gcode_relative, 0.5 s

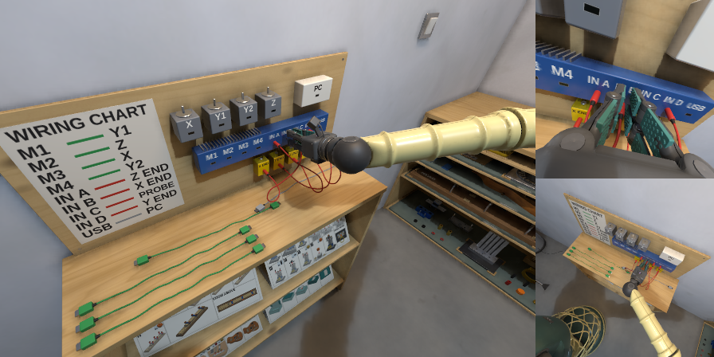R 781 -337 1004, 96 -5 -28, -5 -100 0, 11. Camera 278 96 1387, 64 -42 -64, -55 -84 1

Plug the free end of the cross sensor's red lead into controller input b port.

G91 G1 X4.4 Y-0.4 Z-1.0 A0.0 B0.0 C0.0 S0.0
